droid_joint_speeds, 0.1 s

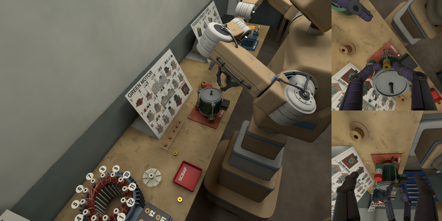R joints 108 45 -112 131 -42 3 1, 312 -117 181, 5 54 -84, -100 9 0, 126, tips 0 -75 146, 0 74 147. L joints 112 -13 -101 99 -71 17 164, 278 -12 173, 0 0 -100, -78 63 0, 26, tips 0 21 146, 0 -21 147. Torso joints 541. Base. Camera 124 745 862, 38 -54 -76, -87 -48 -9

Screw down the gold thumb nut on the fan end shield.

[0.00, 0.00, 0.00, 0.00, 0.00, 0.00, 0.00, 0.00, 0.000, 0.000, 0.000, 0.000, 0.000, 0.000, 0.00, 0.00, 0.00, 0.00, 0.00, 0.00, 0.00, 0.87, 0.000, -0.021, 0.005, 0.000, 0.029, 0.000, 0.000, 0.000, 0.000, 0.00]
